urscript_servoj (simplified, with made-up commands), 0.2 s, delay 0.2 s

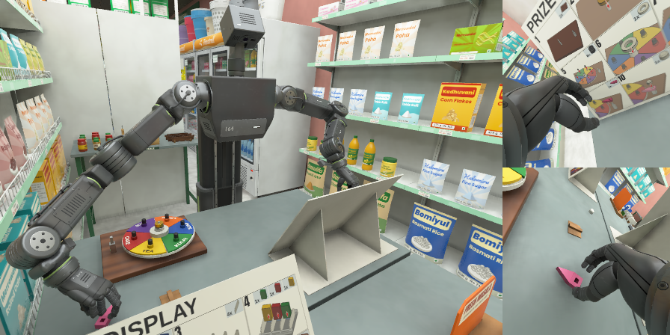R joints 21 52 -10 43 93 -79 -101, 426 -526 38, 0 0 -100, 50 87 0, 38, tips 13 14 104, 20 64 105, 5 64 105, -8 34 55, -18 33 50. L joints 4 80 -41 133 16 -62 84, 379 319 122, 0 0 -100, -97 -26 0, 31, tips 13 -17 105, 20 -61 106, 6 -61 106, -9 -34 56, -18 -33 50. Torso joints 837. Base. Camera 970 -470 540, -81 49 -32, 50 86 3
right: servoj([0.3648, 0.9143, -0.1777, 0.7468, 1.6291, -1.3716, -1.7640])
right: rq_move(136)
right: set_thumb([0.013, 0.014, 0.104])
right: set_index([0.020, 0.064, 0.105])
right: set_middle([0.005, 0.064, 0.105])
right: set_ring([-0.008, 0.034, 0.055])
right: set_little([-0.018, 0.033, 0.050])
left: servoj([0.0626, 1.3905, -0.7126, 2.3216, 0.2855, -1.0837, 1.4629])
left: rq_move(156)
left: set_thumb([0.013, -0.017, 0.105])
left: set_index([0.020, -0.061, 0.106])
left: set_middle([0.006, -0.061, 0.106])
left: set_ring([-0.009, -0.034, 0.056])
left: set_little([-0.018, -0.033, 0.050])
set_torso([0.837])
set_base([0.000, 0.000, 0.0000])

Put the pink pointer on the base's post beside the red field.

right: servoj([0.4607, 0.8549, -0.2128, 0.5692, 1.5900, -1.3684, -1.8793])
right: rq_move(175)
right: set_thumb([0.013, 0.019, 0.104])
right: set_index([0.020, 0.057, 0.105])
right: set_middle([0.005, 0.056, 0.105])
right: set_ring([-0.008, 0.033, 0.055])
left: servoj([0.0617, 1.3910, -0.7127, 2.3219, 0.2846, -1.0833, 1.4641])
left: rq_move(157)
left: set_thumb([0.013, -0.017, 0.104])
left: set_middle([0.006, -0.062, 0.106])
left: set_little([-0.017, -0.033, 0.050])
set_base([0.000, 0.000, -0.0001])
